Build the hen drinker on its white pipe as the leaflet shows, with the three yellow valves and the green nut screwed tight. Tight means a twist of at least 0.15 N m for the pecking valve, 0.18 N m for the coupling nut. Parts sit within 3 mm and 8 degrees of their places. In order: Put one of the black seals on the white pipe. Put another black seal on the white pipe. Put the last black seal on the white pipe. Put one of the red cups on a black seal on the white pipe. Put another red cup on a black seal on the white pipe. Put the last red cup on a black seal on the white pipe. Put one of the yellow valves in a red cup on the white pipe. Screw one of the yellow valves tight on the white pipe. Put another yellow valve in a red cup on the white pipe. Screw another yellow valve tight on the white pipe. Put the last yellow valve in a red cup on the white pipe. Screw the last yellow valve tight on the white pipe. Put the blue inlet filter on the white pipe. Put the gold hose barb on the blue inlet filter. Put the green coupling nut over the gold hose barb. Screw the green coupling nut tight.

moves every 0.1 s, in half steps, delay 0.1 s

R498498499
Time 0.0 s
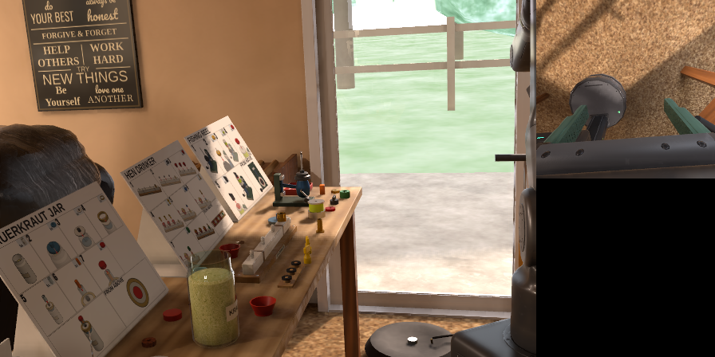C513 R643586600500600500593500536110e609479528

B501499503
B505496510
B511493521
B516490531
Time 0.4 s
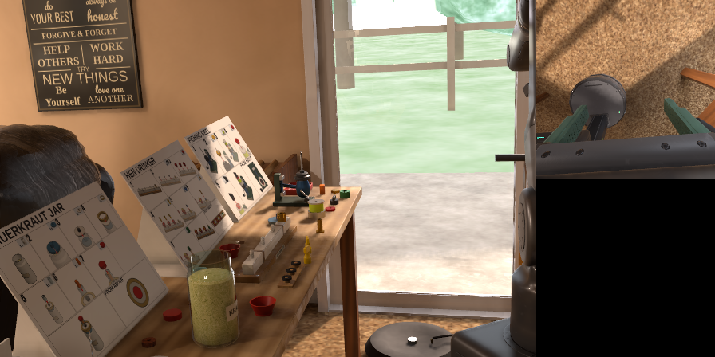C513 R641586602500600500592500538110e609479529

B521486541
B525483550
B529481557
B533480564
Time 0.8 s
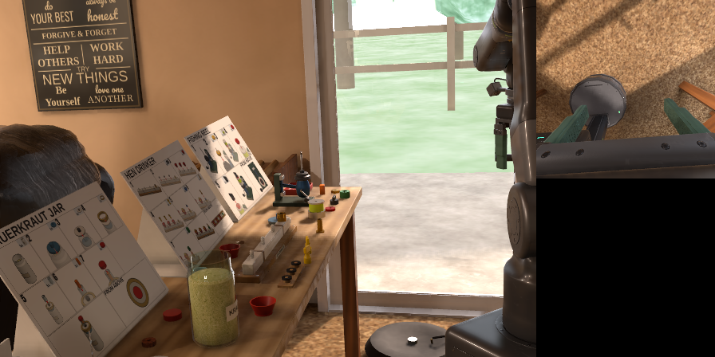C513 R626586617500600500586500550110e605479539

R498500499 B536479570
B538477574
B539476576
B540476578
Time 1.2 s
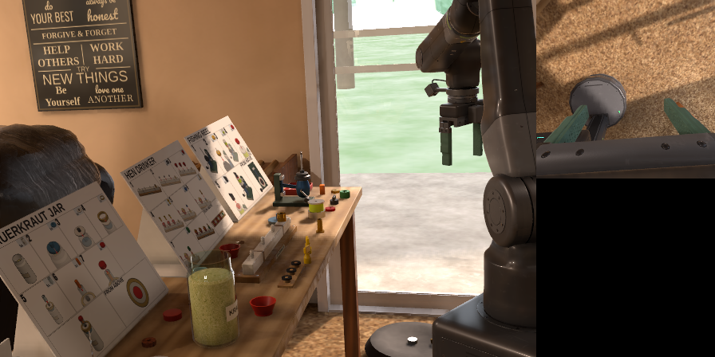C513 R599586637500600500573500568110e595479555

B540476578
B539476576
B538477573
B535478569
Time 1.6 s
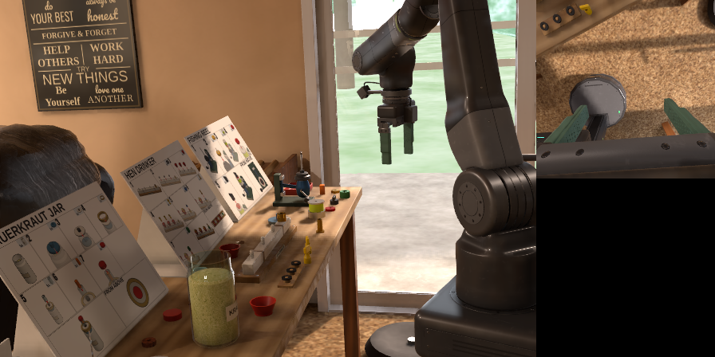C513 R565586651500600500555500583110e581479571

B532480564
B529482557
B525485548
B520487539
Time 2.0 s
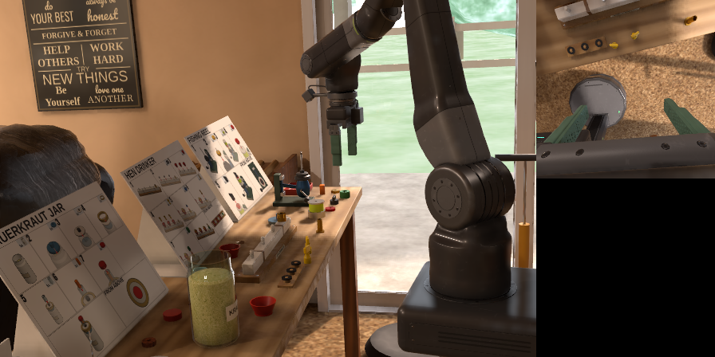C513 R536586656500600500538500592110e566479581

B515490530
B509493520
B504497509
hold
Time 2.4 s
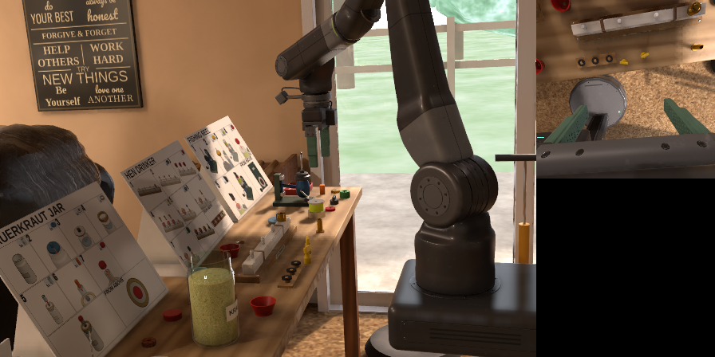C513 R523586656500600500531500595110e558479584

hold
hold
R487532494500482500460
R473566489500462500460
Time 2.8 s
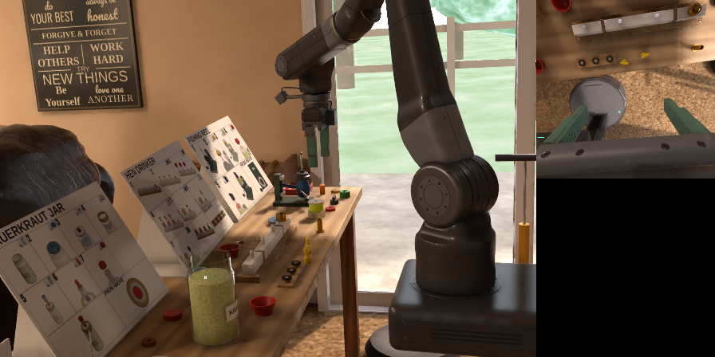C513 R523587656500600500529500596110e558479585

R463586486500450500460
R461596485502446501500
R460602483502444501460
R459602481502444501460
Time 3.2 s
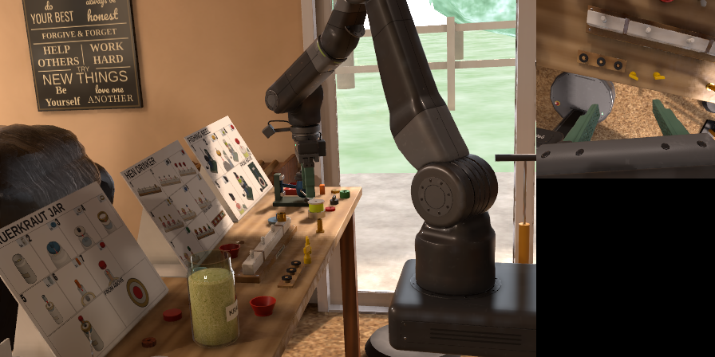C513 R515607653500600500491500600070e548484592

R461600482502444501500
R463596486500446500500
R475582490500458500500
R487562494500474503500
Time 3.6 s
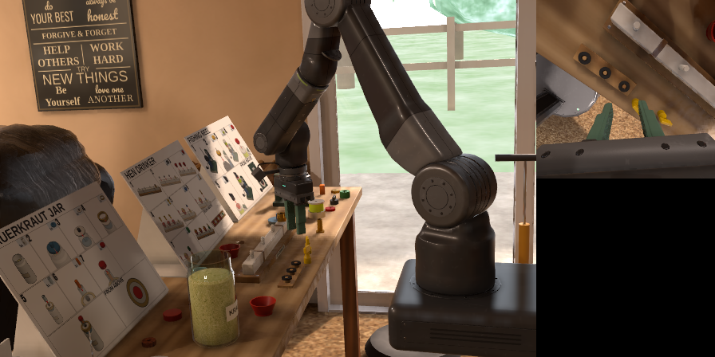C513 R506629650501600500451501587037e533494602

R497532498500488503500
R501508498502496501500
hold
hold
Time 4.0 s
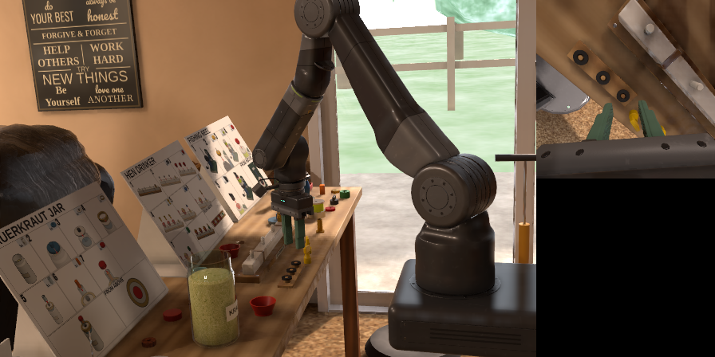C513 R505636650500600500443500582037e528499606

hold
hold
hold
R501496496
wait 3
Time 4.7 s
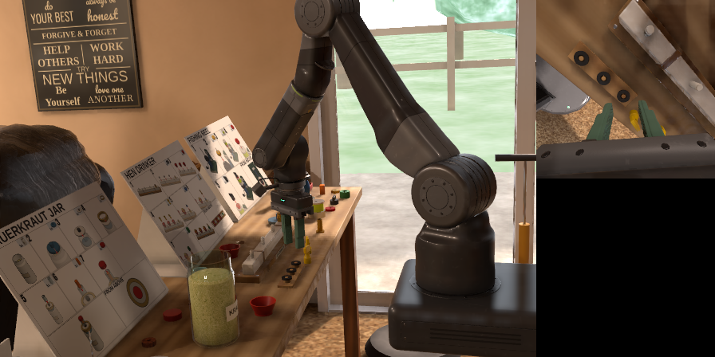C513 R505635650500600500444500583037e529499605

R502524497
R504546495
R504550495
R504542495
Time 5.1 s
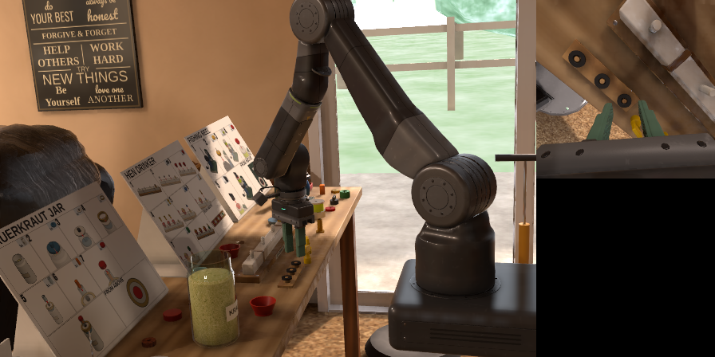C513 R505642649500600500444500583037e526502608

R504524495500500500500
hold
hold
R501498498500500500495
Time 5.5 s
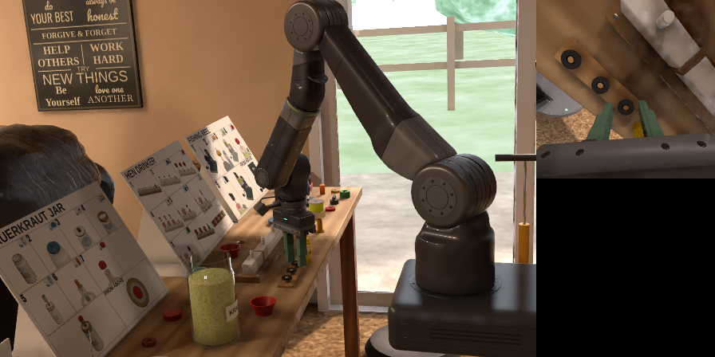C513 R506647649500600500444500583037e523505610

hold
hold
hold
R501498498500500500495
R501498498500500500495
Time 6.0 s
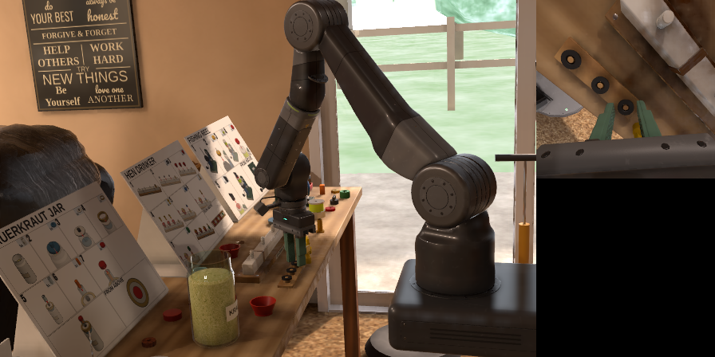C513 R506647649500600500444500583029e523505610

R502498497500500500495
R502498497500500500495
R501498498500500500495
hold
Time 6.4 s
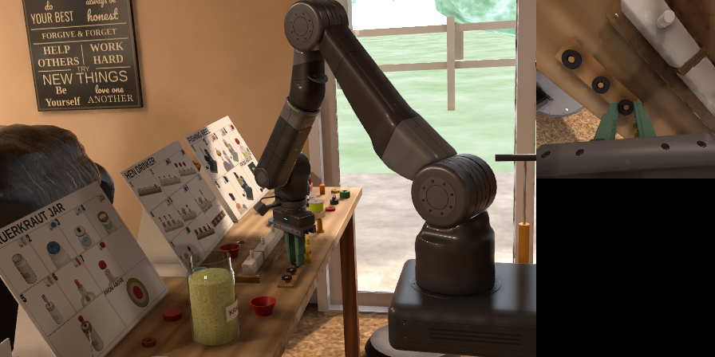C513 R506646649500600500444501583023e523505610

R501500498500500500495
hold
hold
R500476503502508501500
R499454512502518501500
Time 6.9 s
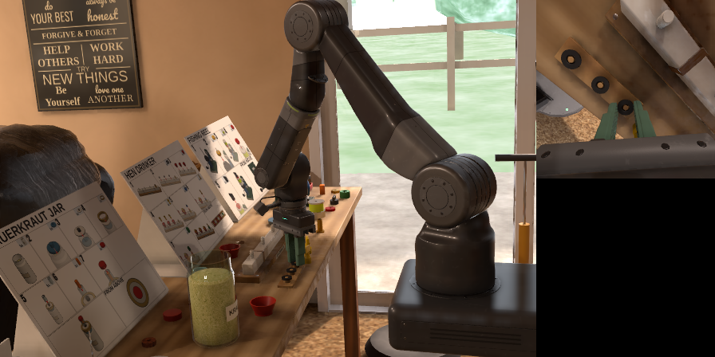C513 R506647649500600500444501583023e523505611

R495450529500526500500
R487458549498532499500
R483466560500534500500
R482472562500536500500
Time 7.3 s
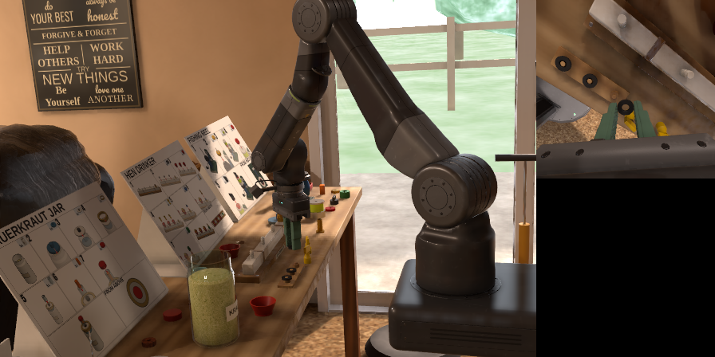C513 R504637656500600499460501592023e527502609

R482476562500536500500
R479476562500536500500
R478476564502536501500
R478476564503534500500
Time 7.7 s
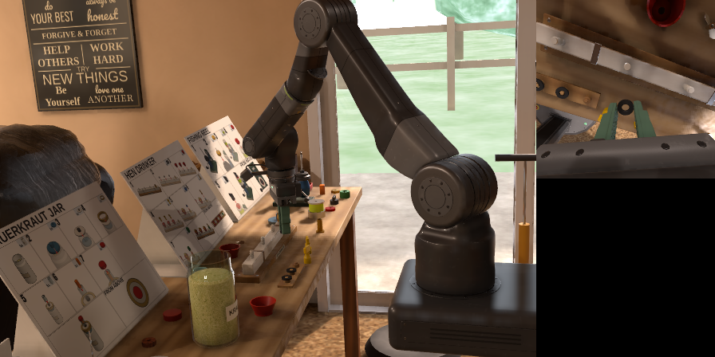C513 R500632670500600499487501599023e528505614

R479478565501534498500
R479480565500534500500
R484488556502530501500
R488498544502524501500
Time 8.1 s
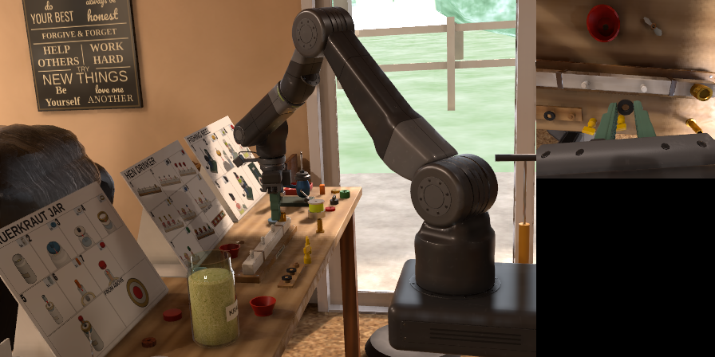C513 R495627685501600499514501599023e527510621

R493514525502516501500
R498524509500508500500
R501516498500504500500
R502504497
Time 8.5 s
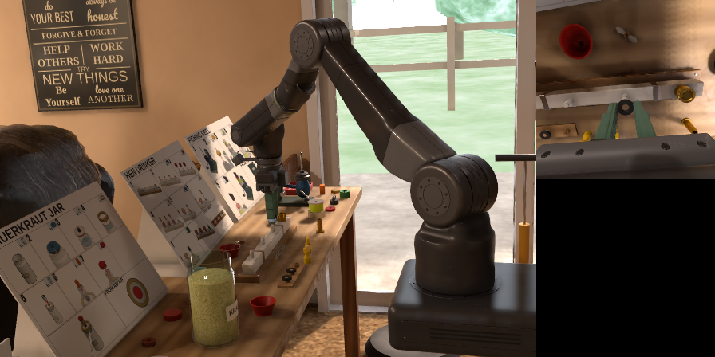C513 R493630692500600500527500596023e525516625

hold
hold
R500508497
R497520498
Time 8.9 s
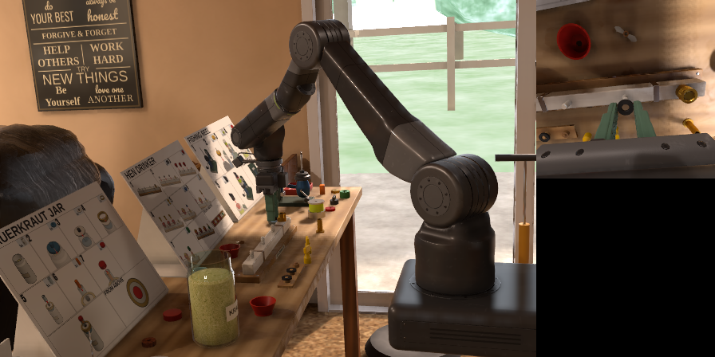C513 R493631692500600500527500596023e525516625

R498526499
R501524498
R502524497
R501522498
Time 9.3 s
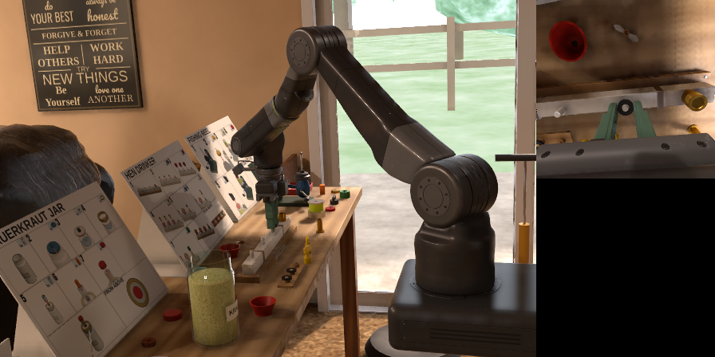C513 R493637692500600499527500596023e524519627

R500512497
hold
hold
R501500498500500500514
hold
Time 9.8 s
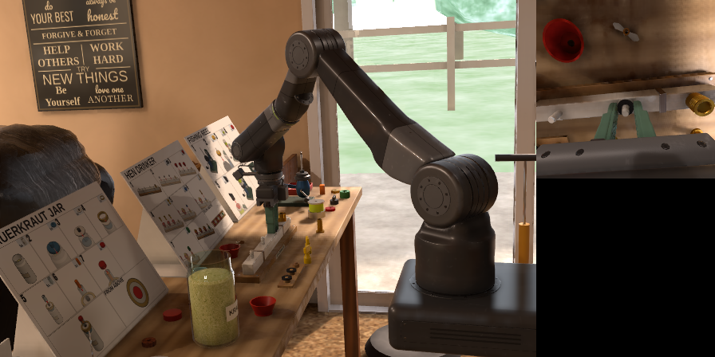C513 R493639692500600500527500596023e523520628

hold
hold
hold
hold
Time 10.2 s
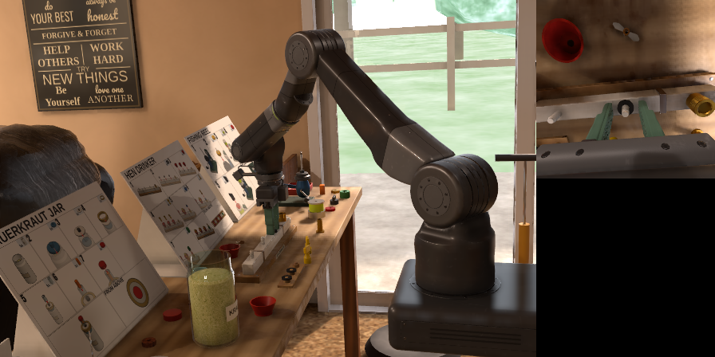C513 R493639692500600500527500596037e523521628

R501482496
R501456496
R505448478
R511464450
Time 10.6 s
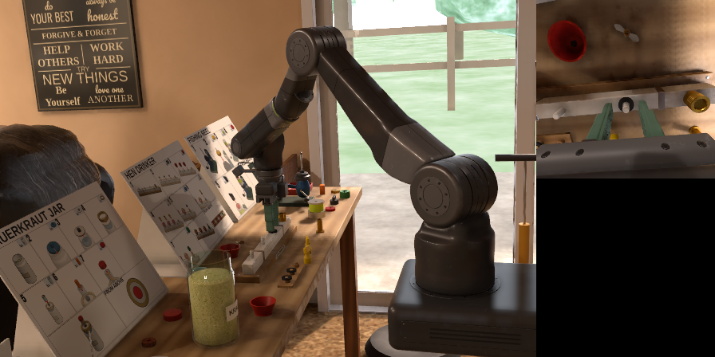C513 R493635692500600500527500596037e524518626

R516484428500504500500
R518494420500512500500
R516500418500522500500
R514502424500530500500
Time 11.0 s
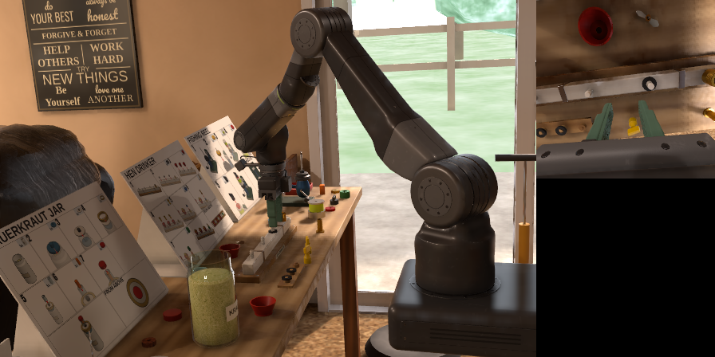C513 R495631678500600500531500595037e526508618

R513502429500534500500
R515502433500536500500
R515500433500536500500
R514500434500536500500
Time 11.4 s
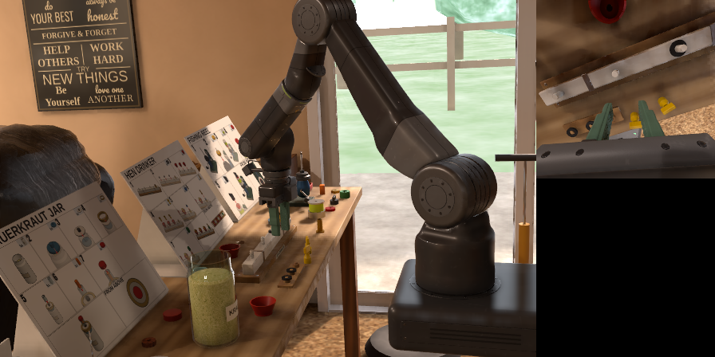C513 R498631662500600500554500584037e527502609

R512500433500536500500
R511502435499536502500
R511508437499536502500
R510514442500534500500
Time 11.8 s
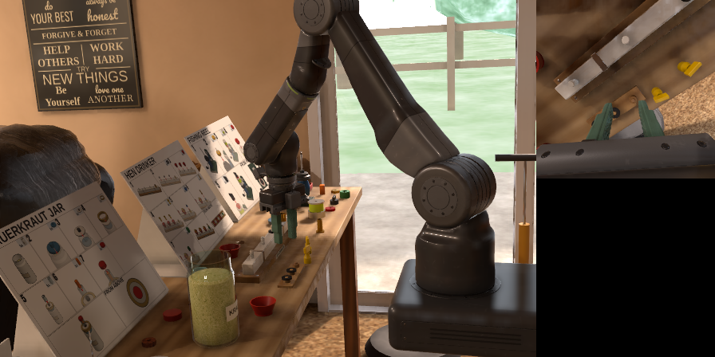C513 R500632648500600500575500566037e528497602

R510524452498528499500
R506534469498522499500
R504530485500514500500
hold
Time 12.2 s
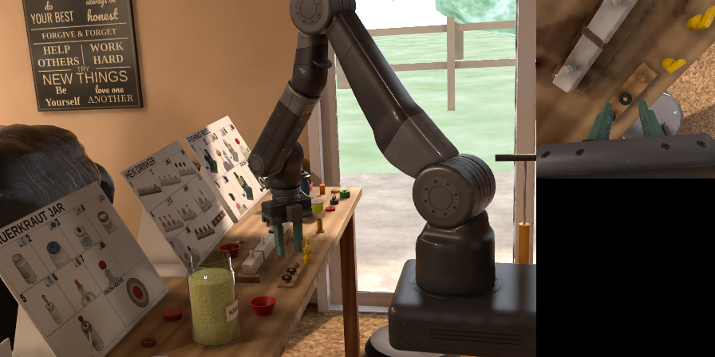C513 R502637638500600500588500547037e525498599

hold
hold
R503516500
R504534498
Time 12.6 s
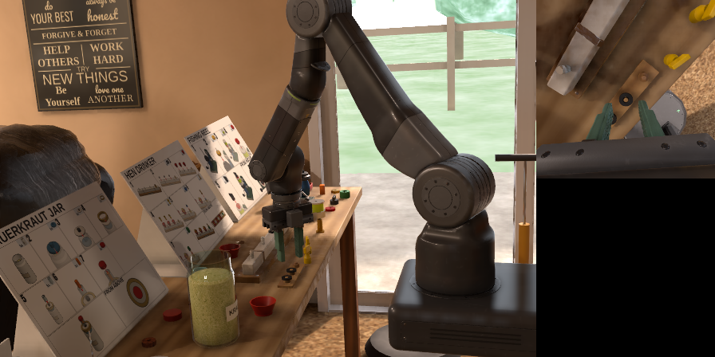C513 R502639638500600500589500545037e524498600

R503536500
R503528500
R501514498
R502504497
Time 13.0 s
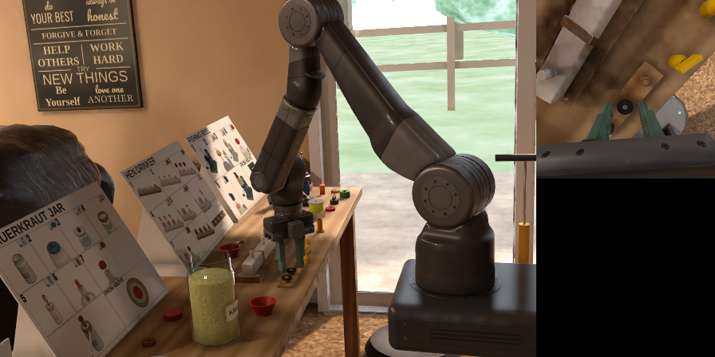C513 R503646638500600500589500545037e520503603

hold
R501498498500500500495
hold
hold
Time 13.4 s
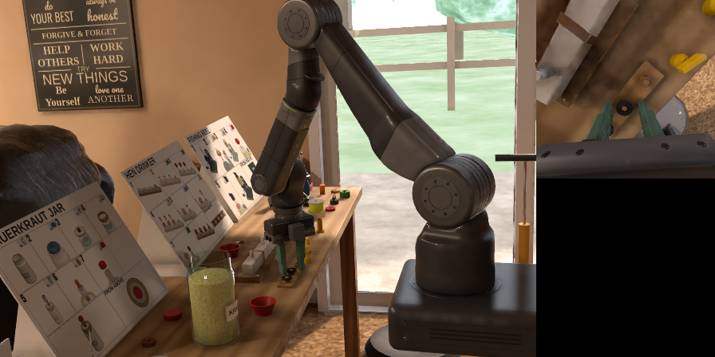C513 R503647638500600500589500545037e519504604

R501498498500500500495
hold
R501498498502500501495
hold
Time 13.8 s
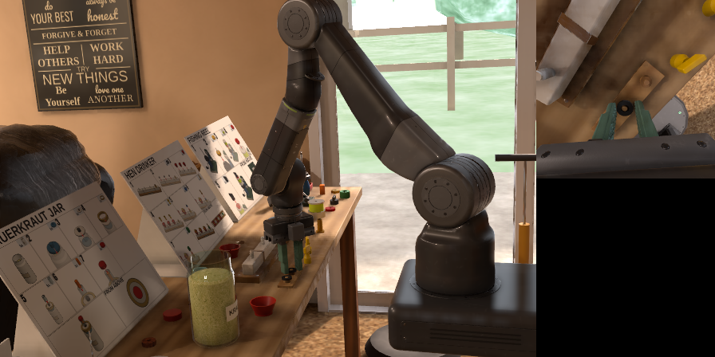C513 R503647638500600500589500545027e519504604

R501498498500500500495
hold
hold
hold
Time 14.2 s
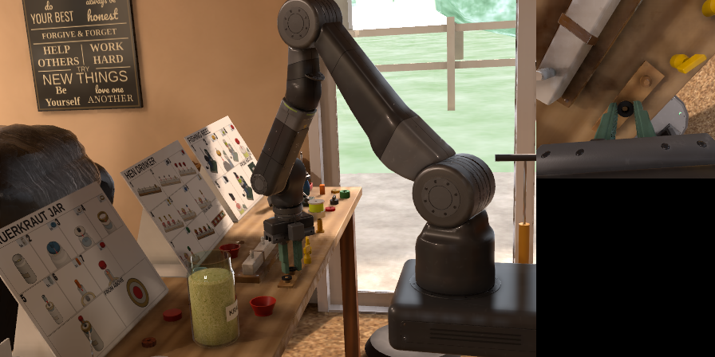C513 R503647638500600500589500545023e520504604

hold
R500478500500492500500
R498458506500484500500
R491454518500476500500
R484460530500468500500
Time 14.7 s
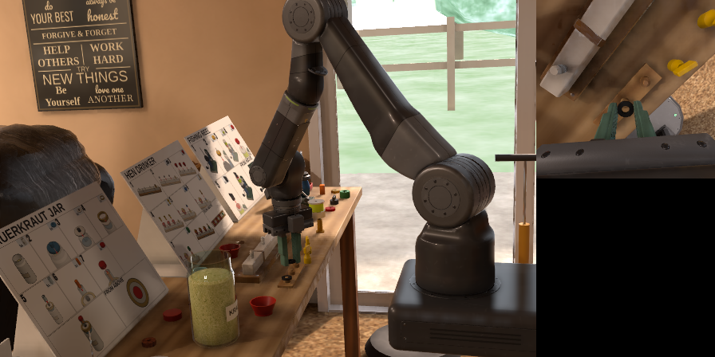C513 R502641639500600500585500553023e522501602

R479466540500466500500
R478470544500468500500
R478476544500468500500
R477478543500466500500
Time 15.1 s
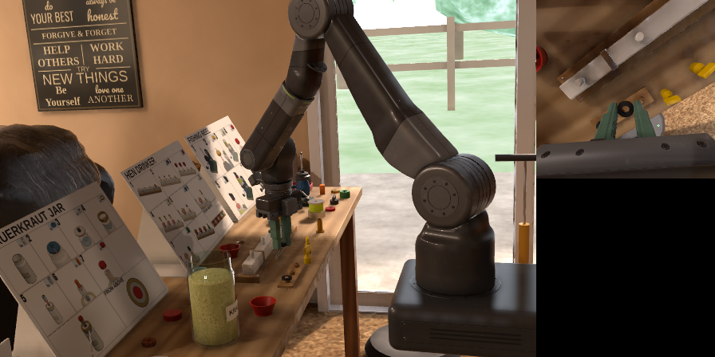C513 R497634648500600500569500573023e525499603

R475478544500466500500
R476478547502468501500
R474480546502468501500
R474484546500468500500
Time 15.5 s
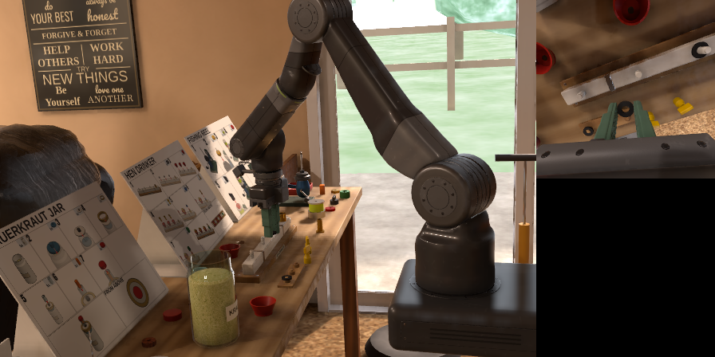C513 R491630659500600500548500588023e525501606

R475490541500470500500
R478498534502474501500
R488512519502484501500
R498524506500492500500
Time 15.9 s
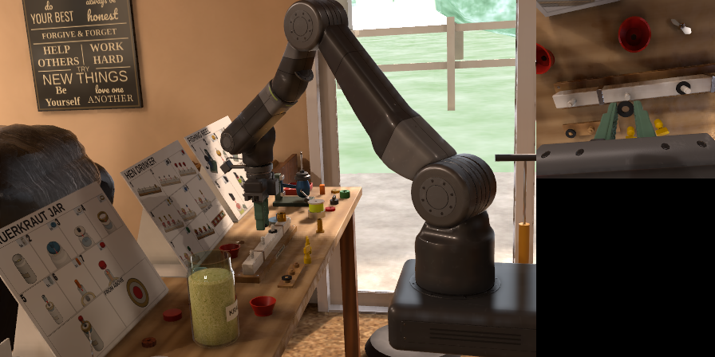C513 R486629667500600500528500596023e523505610

R500516500
hold
hold
hold
R501500498
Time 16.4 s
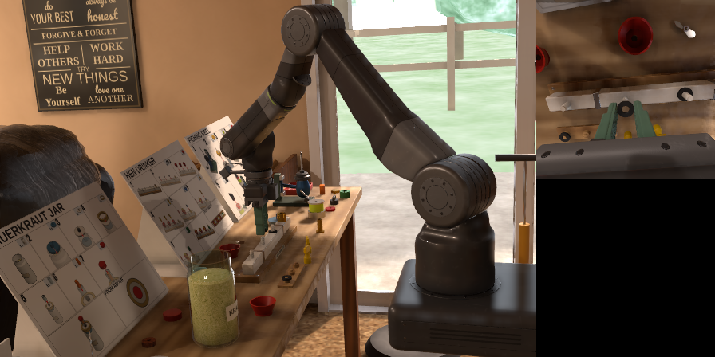C513 R486632668500600500526500597023e521508612

hold
R501500498
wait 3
R501508496
R501518496
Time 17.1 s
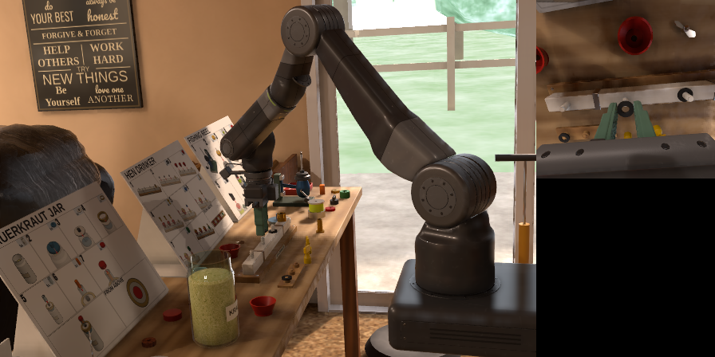C513 R486632668500600499526501596023e521508612

R500522497
R500520497
R501520498
R502522497
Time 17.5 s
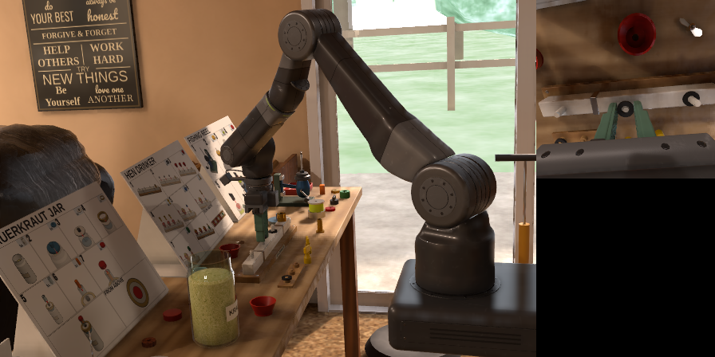C513 R486637668500600499526501596023e520510614

R501512498
hold
hold
R501502498500500500515
R500502497500500500514
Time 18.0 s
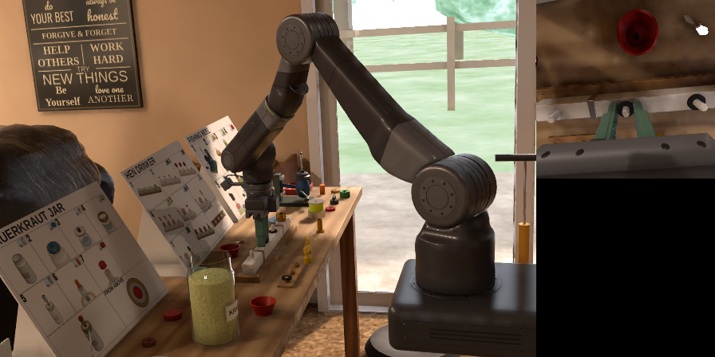C513 R486639668500600500526500596023e519512615

hold
R501502498
hold
hold
R502486497
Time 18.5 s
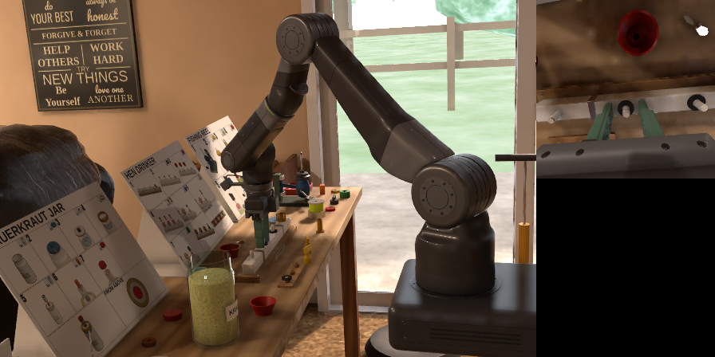C513 R486639668500600500526500596037e519512614

R502460497
R506450487
R514464463
R520482439
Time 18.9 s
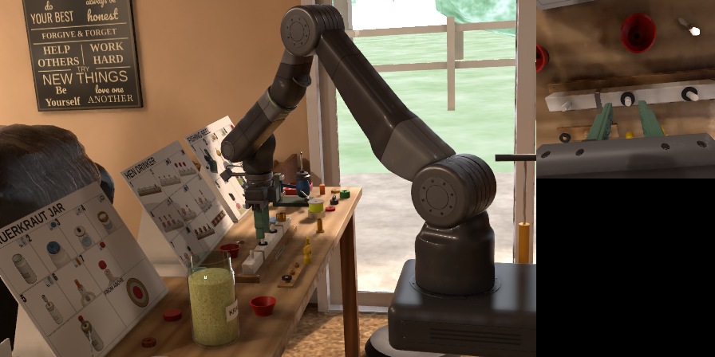C513 R487632665500600500526500596037e521508612

R526494421
R529500411
R530502407
R531504410
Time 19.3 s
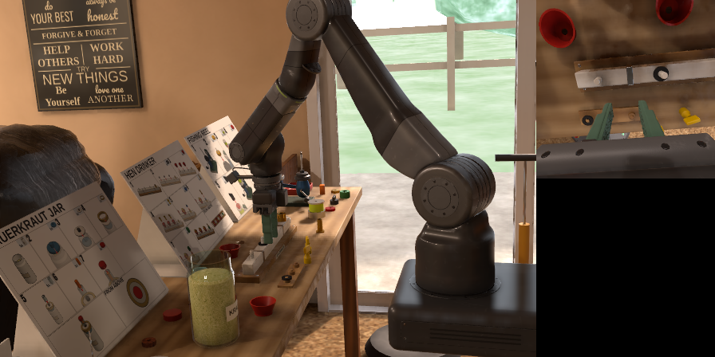C513 R492631648500600500526500596037e524500603

R531506415
R528510425
R523516439
R515524456
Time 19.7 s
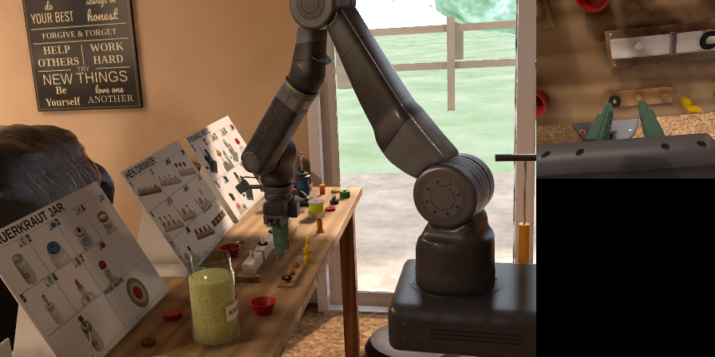C513 R498633630500600500526500596037e526495594

R510532475
R504526488
R504512495
R502502497
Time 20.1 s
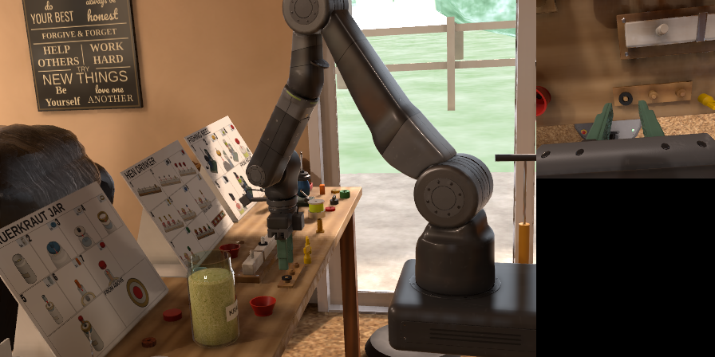C513 R499639626500600500526500596037e522497593

hold
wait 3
R502498501
hold
hold
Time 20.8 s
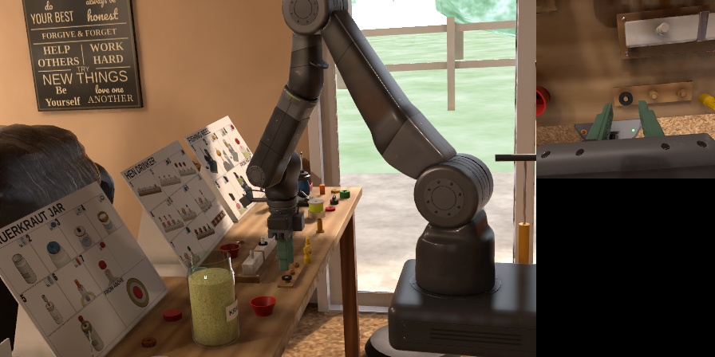C513 R500639626500600500526500596037e522497593

R501498498
hold
R501500498
R501516498
R501532498
R500534500
R500528500
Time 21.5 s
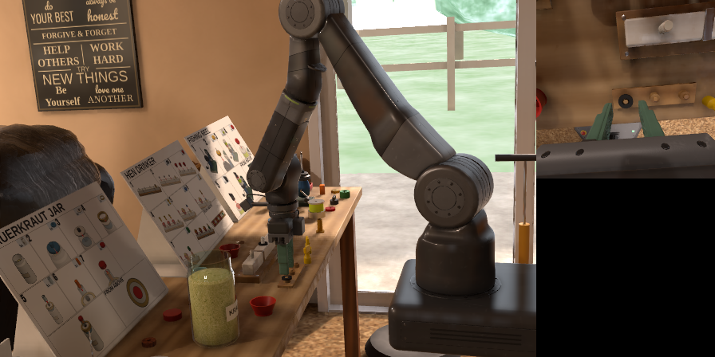C513 R500643626500600500526500596037e519499595

R501514498
R501504498
hold
R501498498500500500495
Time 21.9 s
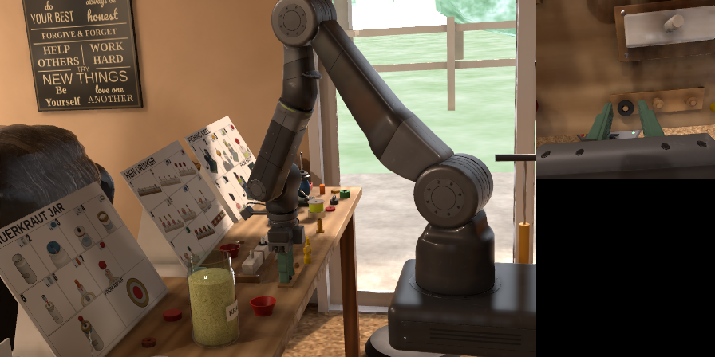C513 R499647626500600500526500596037e516502596

hold
hold
R501498498502500501495
hold
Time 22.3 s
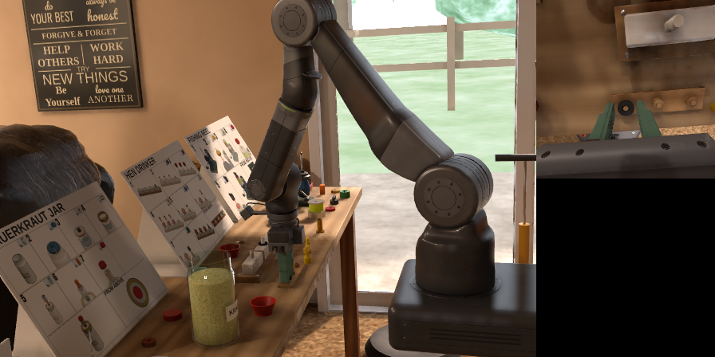C513 R499647626500600500526500596032e516502596

R503500500500500500495
R503500500
R501498498500500500495
hold
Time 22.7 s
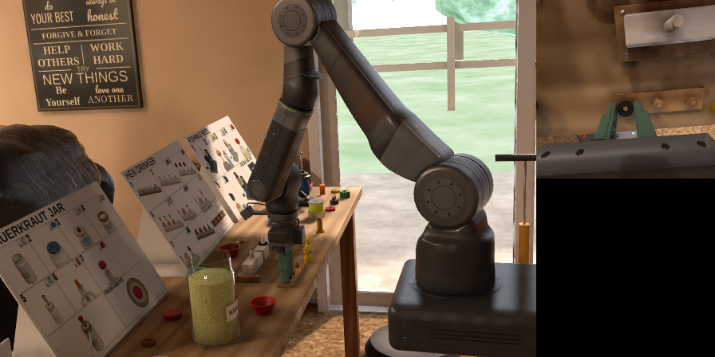C513 R499647626500600500526500596024e516502596

hold
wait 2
R498480503
R489458511
R466446530
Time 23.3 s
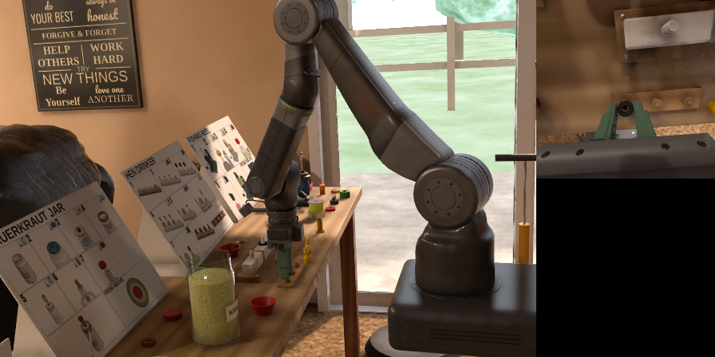C513 R499644627500600500526500597023e517501596

R446442546
R439444554
R441450553
R450466544
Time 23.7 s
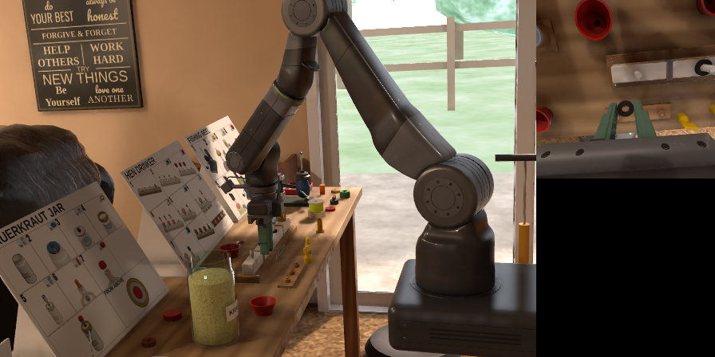C513 R487632637500600500526500596023e522498595

R463484534
R480506520
R492520504
R498516499
